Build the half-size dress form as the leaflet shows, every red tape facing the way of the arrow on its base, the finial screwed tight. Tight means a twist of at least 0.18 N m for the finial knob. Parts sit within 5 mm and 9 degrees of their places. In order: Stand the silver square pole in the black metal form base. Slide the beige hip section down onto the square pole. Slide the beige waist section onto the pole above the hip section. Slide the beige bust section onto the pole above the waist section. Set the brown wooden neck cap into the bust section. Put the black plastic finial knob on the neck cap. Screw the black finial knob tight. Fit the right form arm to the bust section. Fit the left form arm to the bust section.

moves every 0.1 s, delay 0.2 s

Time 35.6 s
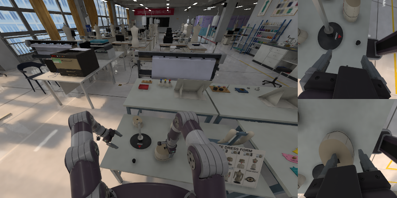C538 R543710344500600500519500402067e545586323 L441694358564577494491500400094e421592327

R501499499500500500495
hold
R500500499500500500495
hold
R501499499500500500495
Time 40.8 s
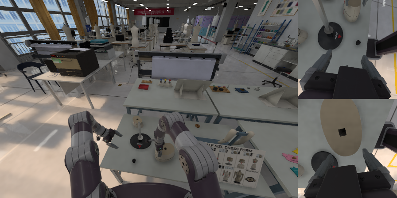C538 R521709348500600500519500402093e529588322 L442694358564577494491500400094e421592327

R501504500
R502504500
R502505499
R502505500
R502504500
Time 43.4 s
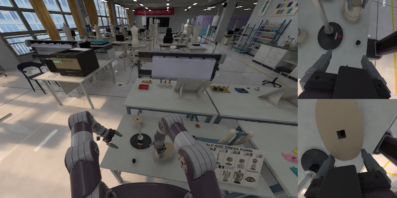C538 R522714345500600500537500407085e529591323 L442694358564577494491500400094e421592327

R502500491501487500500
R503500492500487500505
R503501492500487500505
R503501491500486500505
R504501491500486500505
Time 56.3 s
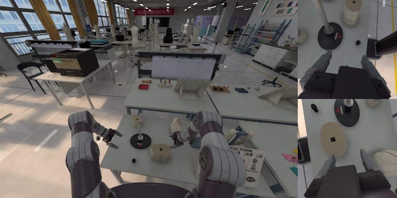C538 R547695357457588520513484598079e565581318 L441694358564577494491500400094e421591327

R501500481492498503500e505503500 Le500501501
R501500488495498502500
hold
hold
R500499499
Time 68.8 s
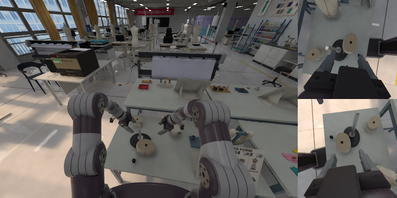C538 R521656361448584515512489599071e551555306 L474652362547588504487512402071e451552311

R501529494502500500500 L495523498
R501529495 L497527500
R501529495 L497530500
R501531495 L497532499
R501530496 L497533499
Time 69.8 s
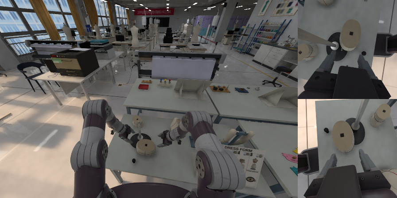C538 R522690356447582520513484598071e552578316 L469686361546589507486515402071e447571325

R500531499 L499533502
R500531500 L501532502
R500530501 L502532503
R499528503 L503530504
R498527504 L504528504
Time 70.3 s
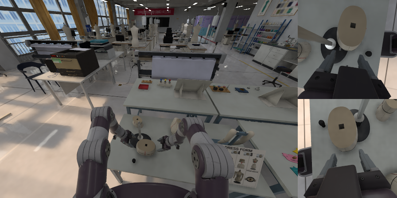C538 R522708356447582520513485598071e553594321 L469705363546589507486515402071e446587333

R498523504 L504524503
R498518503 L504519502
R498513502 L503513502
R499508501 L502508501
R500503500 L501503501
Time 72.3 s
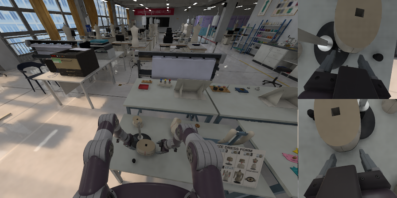C538 R521723359447582520513484598075e551610324 L471721365546589507486515402073e447604336

R495504499 L504504497499500501500
R495503499499501500500 L504503497
R496503499499501500505 L503502498
R497503499 L502502498500500500505
R498501499
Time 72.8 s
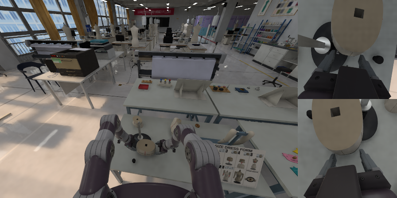C538 R518726359447583519514487598075e550612325 L473723364545589506486514402075e449606337

hold
hold
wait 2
R499498499500500500503 L502500499
R496498500 L505500498500500500503
R494499500500500500494 L506500498
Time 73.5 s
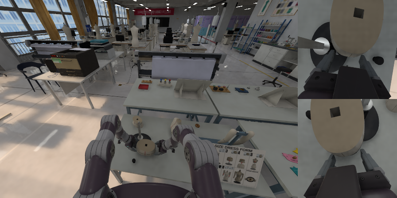C538 R517727359447583519514487598080e549613325 L474724364545589506486514402080e449607337

R493499500 L507499498500500500494
R492499500 L507499498
R491498500 L508500497500500499493
L509500497500500499504
hold
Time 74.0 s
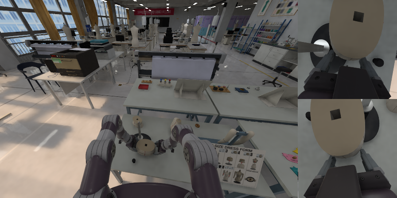C538 R516727359448583518514487598079e547613325 L475724364544590506486514402082e451607337

hold
hold
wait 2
R492499501501499503497 L509500497499500497506
hold
hold
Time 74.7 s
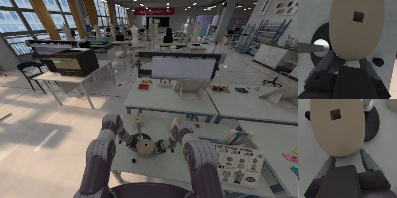C538 R516727358449584518514487598079e547612325 L475724364542590507486514402082e452606337

hold
L508500497
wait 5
R492498501
R492497501 L508498498
R492494501 L508496498
R493492500 L508494497
R492491500 L508492497
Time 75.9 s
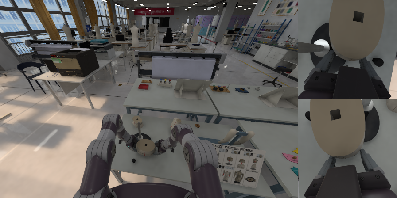C538 R516726359448584518514487598079e547612325 L475723364543590506486514402082e452606337

R492489500 L508491497
R492487500500499502500 L508490496499500497500
R492486500 L508489496
R492486500499498502500 L508489496498500496500
R493486500 L508489496
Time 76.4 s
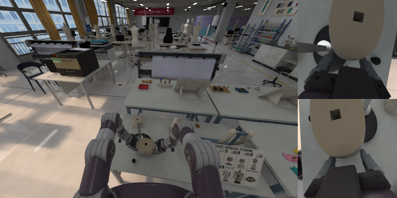C538 R516722358449584518514488598079e547608325 L475719364543590506486513402082e452601336

R492486498499499502500 L508489495498500497500
R492486498499499502500 L507488495497500497500
R492485499498498502500 L507489495497500496500
R492486499 L508489495497499496500
R492487499499499502500 L508489496
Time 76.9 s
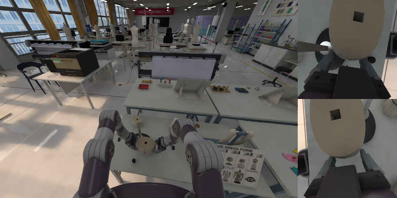C538 R516715358450585516514490599079e546601324 L475713363544590504487511402082e451596335

R492486498499499502500 L508488496497500497500
R492486499498498502500 L508489495497500496500
R492486499498498502500 L507489495497499496500
R492487498 L507489495
R492486498499499502500 L508488495498500497500
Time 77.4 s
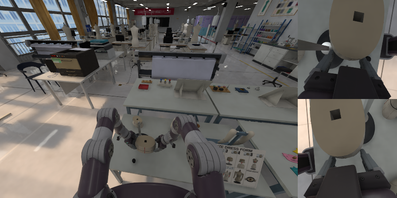C538 R516708357451586512512493599079e546594325 L475707362546589501488508401082e450591334

R493485498498499501500 L508488495497500497500
R492486498 L508488495497500497500
R492487498498499502500 L507489495497500497500
R493487499498498502500 L508489495497499496500
R493489499 L508490495
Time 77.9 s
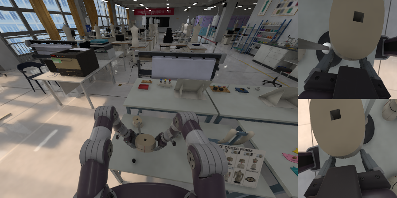C538 R515701356452587509512496599079e545587324 L475701360547588499489505401082e450586333

R492490499499499502500 L507491496498500497500
R492492499 L508493496
R492494499 L508495497
R493496499 L508497497
L508499497499500497500
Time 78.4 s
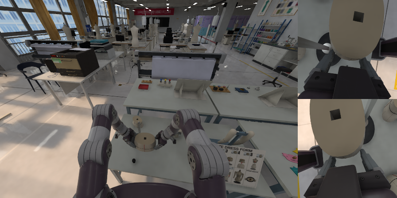C538 R515696355453588506510499599079e545582323 L475696359548588497490502401082e449582331

hold
hold
hold
R492496499e498500502 L508496497e502501502
R492490499e498495502 L508491497e502496502
R493485500e498490501 L508486497e502490502
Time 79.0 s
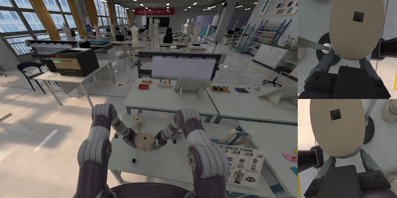C538 R515695355453588505510499599079e545581323 L475695359548588497490502400082e449582331

R493480500e498485501 L508481497e502486502
R492475500e498481501 L508476498e502481501
R492472500e498478500 L507473498e502478500
R492473500e498479500 L508474498e502479501
R493476500e498481501 L508477497e502482502
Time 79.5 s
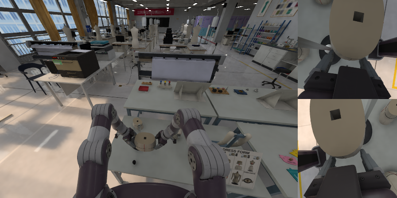C538 R515694355453588505510499599079e545582322 L475694359548588497490502401082e449582331

R493479500e498483502 L508479497e502484502
R493479500e498483502 L508479498e502483502
R493478500e498483501 L508479497e502483502
R492480499e498484501 L508481497e502485502
R492479499e498484501 L507480497e502485502
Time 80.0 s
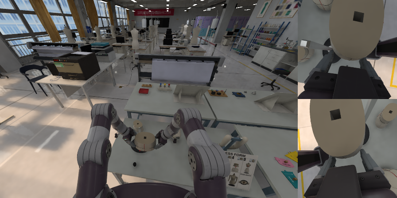C538 R515694355453588505510499599079e545581322 L475694359548588497490502400082e449582331

R492479500e498483501 L508479497e502484502
R493479500e498484502 L508479497e502484502
R493480500e498484502 L508481497e502485502
R493479500e498484502 L508481497e502485502
R493479499e498484501 L508481497e502485502
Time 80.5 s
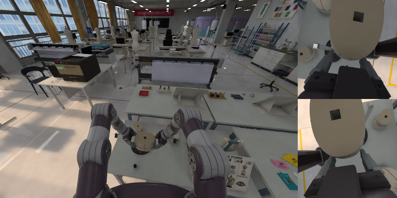C538 R515693355453588505510499599079e545581322 L475693359548588497490502400082e449581331

R492480499e498485501 L508481497e502485502
R492481499e498486502 L507482497e502486502
R493482500e498487502 L508483497e502487503
R493487500e498491504 L508487497e502490504
R493493500 L508493497
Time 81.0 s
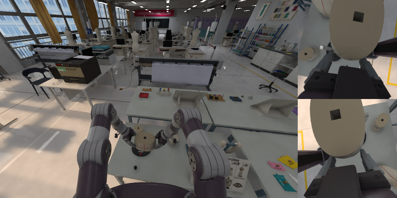C538 R515693355453588505510499599079e545581322 L475694359548587497490502400082e449581331

hold
hold
hold
hold
B504502500
B514507500
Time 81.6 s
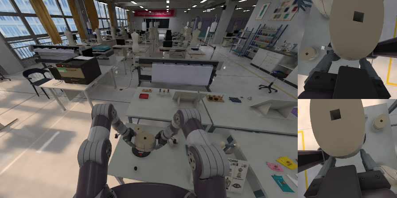C538 R515695355453588505510499599079e545581323 L475695359548588497490502400082e449581331

L507500499 B527515500
R490500505 B537521500
B543524500
B543523500
B537520500
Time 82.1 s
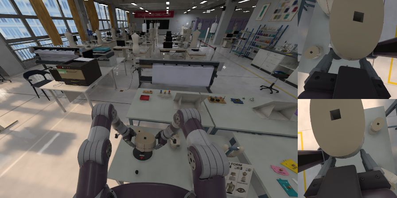C537 R515694357453588506510499599079e544581325 L474694361548588497490502400082e448582334

B526514500
B512507500
R496496493501499503500
R495497495
hold
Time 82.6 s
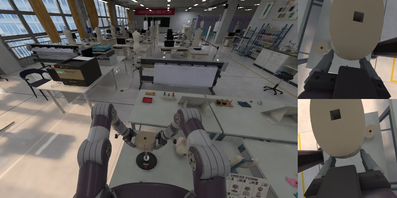C538 R516695353453588505510500599079e547580319 L476695357549587496490501400082e451581327

hold
hold
hold
hold
hold
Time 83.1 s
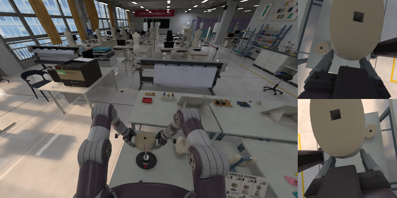C538 R515695355453588505510500600079e545581323 L475695359548588497490501400082e449581331

hold
hold
hold
hold
R492500500
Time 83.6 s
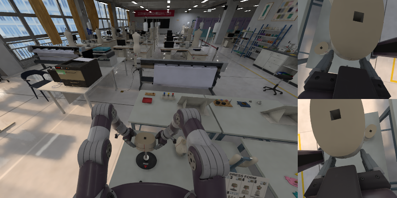C538 R515695355453588505510499599079e545581323 L475695359548588497490502400082e449581331

R493500499 L508501497
R493500499
R493501499e498505501 L508502497e502507502
L508503497
R492501500e498506501 L508503497e502507501
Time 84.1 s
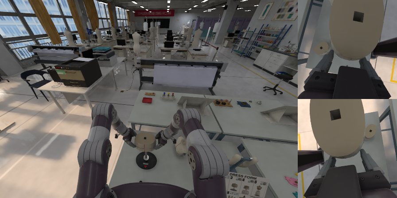C538 R515695355453588505510499599079e545581323 L475695359548588497490502400082e449582331

R492502500 L507502497
R492502499 L508503497
R493502499e498507501 L508503497e502508502
R493503499 L508504497
R493503500e498508501 L508504497e502508501
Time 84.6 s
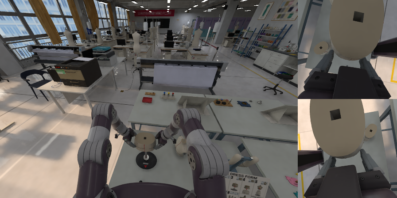C538 R515695355453588505510499600079e545581323 L475695359548588497490502400082e449582331

R493503500 L508503498
R492504499e498508501 L508504497e502509502
R492503500e498508501 L508504497e502509502
R493504500e498508501 L508504497e502509502
R492503500e498508501 L508504498e502509502
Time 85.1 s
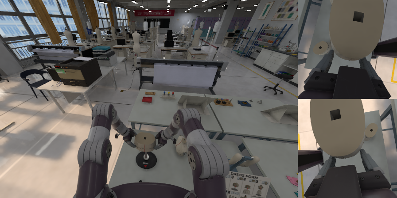C538 R515695355453588505510499599079e545581323 L475695359548588497490502400082e449582331

R492504499e498508501 L508505497e502510502
R492504499e498508501 L508505497e502509501
R493504500 L508504497
R493503500e498508501 L508504498e502509502
R493504500e498509501 L508505498e502510502
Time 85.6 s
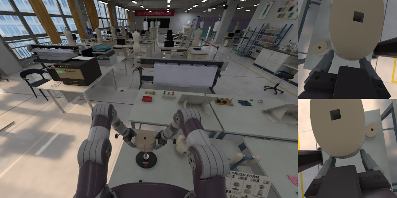C538 R515695355453588505510499599079e545581323 L475695359548588497490502400082e449582331

R492504499e498509501 L507505497e502509502
R492503500e498508501 L507504497e502508502
R493503500e498508501 L508504497e502509502
R493504499e498508502 L508504497e503509501
R493503499 L508504497
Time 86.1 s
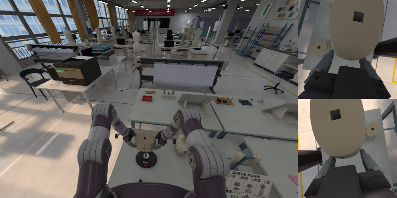C538 R515695355453588505510499600079e545581323 L475695359548587497491502400082e449582331

R493503500e498507501 L508504498e502508502
R492503500e498508501 L508503498e502508502
R492502499 L507503497
R493502499e498506501 L508503497e502507502
R493502500e498507501 L508503497e502508502
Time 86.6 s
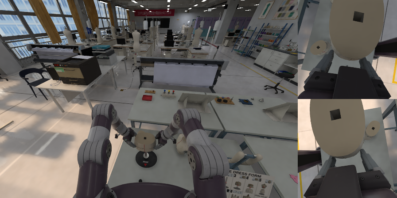C538 R515695355453588505510500599079e545581323 L475695359548588497490501400082e449582331

R493502500 L508502497
R492501500e498506501 L508502498e502506502
Re498505501 Le502506502
R492500499e498505501 L508501497e502506501
R493500499 L508501497
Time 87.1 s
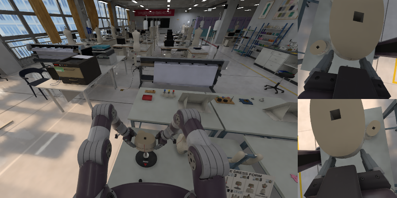C538 R515695355453588505510499600079e545581323 L475695359548588497490502400082e449582331

R493500499
hold
hold
R492499500
L507500497
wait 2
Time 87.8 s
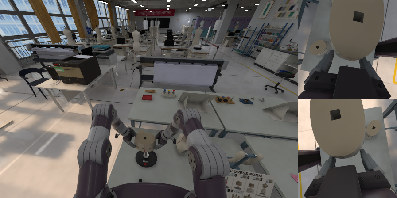C538 R515695355453588505510499599079e545581323 L475695359548588497490502400082e449582331

R493500499 L508500497
R493503499e498508501 L508504497e503509502
R493509500e498514501 L508510497e502515502
R493515500e498519502 L508516498e502520502
R493519500e498523503 L508520498e502524503
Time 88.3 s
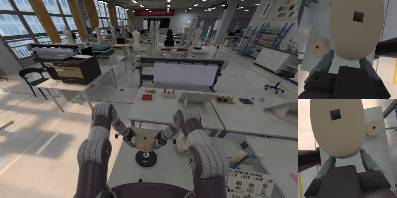C538 R515695355453588505510499599079e545581323 L475695359548587497490502400082e449581331

R492522499e498525503 L508522497e502526503
R492520499e498524502 L507520497e502524502
R493518499e498522501 L508519497e502523502
R493518499e498522501 L508519497e502523502
R492517499e498522501 L507518497e502522502
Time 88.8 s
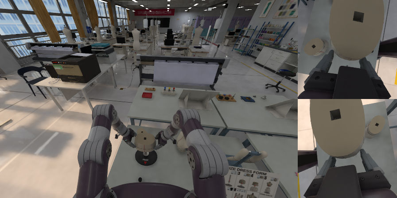C538 R515696355453588505510499599079e545581323 L475697359548587497490502400082e449582332

R492516500e498520501 L507516497e502520502
R493515500e498520501 L508515497e503519502
R493514500e498518501 L508514497e503518501
R492515499e498519501 L508515497e502520501
R492518499e497522502 L507518497e502522502
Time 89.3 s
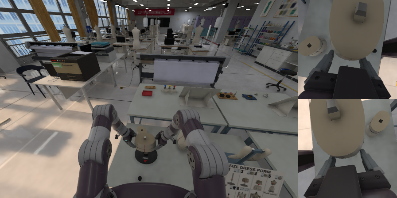C538 R515697355453588505510500600079e545582323 L475697359548587497491501400082e449582332

R492516500e498520501 L507516497e502520502
R492515500e498519501 L508515498e502519502
R492513500e498518501 L508513498e503518501
R492515499e498519501 L507515497e502519501
R492516499e498520501 L507516497e502520501
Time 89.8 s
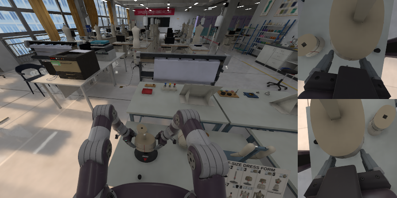C538 R515697355453588505510500600079e545582323 L475697359548587497490501400082e449583332

R492517500e498521501 L507517497e502521501
R492518500e498522501 L507517498e503522502
R492517500e498521502 L507517497e502521502
R492514500e498518501 L507513497e503517501
R492509500e498514499 L507508497e503513500
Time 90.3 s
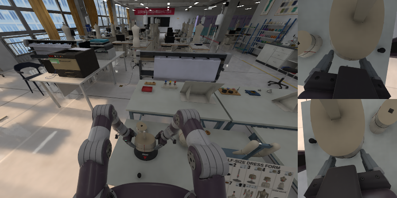C538 R515696355453588505510499600079e545581323 L475697359548587497490502400082e449582332

hold
hold
L507499498
hold
hold
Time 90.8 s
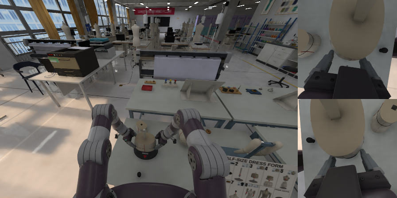C538 R515695355453588505510500600079e545581323 L475696359548588497491501400082e449582331

hold
Re497504502 Le502504501
L507500497
R492502500e497506501 L507501497e502506501
L507502498
R492503500 L507502498
R492503500e497507501 L507502497e502506502
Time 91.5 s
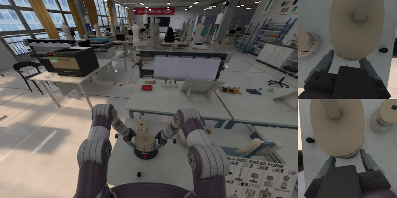C538 R515695355453588505510499600079e545581323 L475695359548588497491502400082e449582331

R500499499500500500500 L500499499500500500500
hold
hold
hold
hold
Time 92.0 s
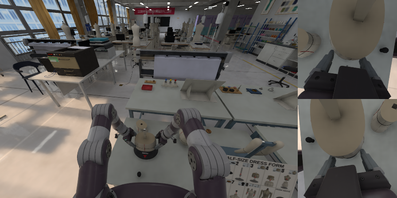C538 R516694355453588505510500599079e545581322 L475695359548588497491501400082e449581331

hold
R499501499 L501500499
R499502499 L501502499
R499503499 L501503499
R499503499 L500503499
R500503499 L500503499
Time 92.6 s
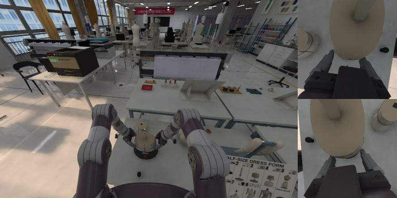C538 R516695355453588505510500599079e545581323 L475696359548588497491501400081e449582331

R500503499 L500503499
R500503499 L500503499
R500503499 L500503499
R500503499 L501503499
R500505499 L501504500
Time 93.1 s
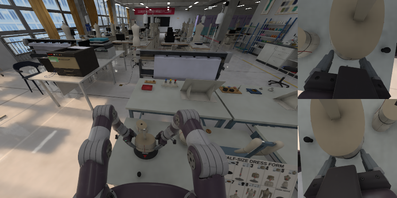C538 R516697355453588505510500600079e545583324 L475698359548587497491501400081e449584332

R500499500 L500499500
hold
hold
hold
hold
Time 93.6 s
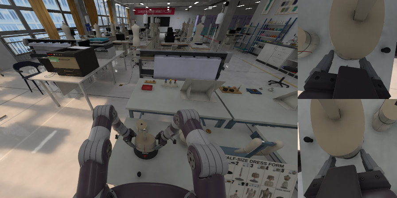C538 R516697355453588505510500600079e546583324 L475698359548587496491501400081e449584332

hold
R499500499500500500515 L500500499500500500514
hold
hold
hold
hold
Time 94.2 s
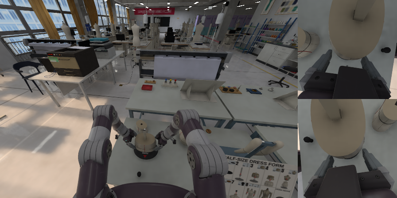C538 R515697355453588505510500600094e545583324 L475698359548587496491501400094e449584332

hold
R506498498 L496498500
R512497497 L491497500
R516495497 L488496500
R517493497 L486495501
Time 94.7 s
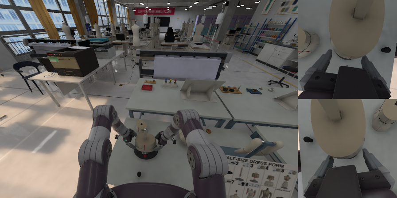C538 R516697355453588505510500599094e546583324 L474698359548587496491501400094e449584332

R515490497 L487492501
R512487498 L489490500
R511483498 L490487500
R510480498 L491484499
R506481499 L494484499
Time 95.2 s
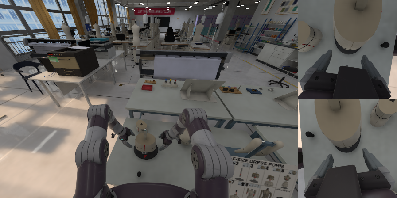C538 R525693354453588505510500599094e552579322 L467695360548587497491501400094e444582331

R503484500 L496487500
R502491499 L498492500
R501497499
hold
hold
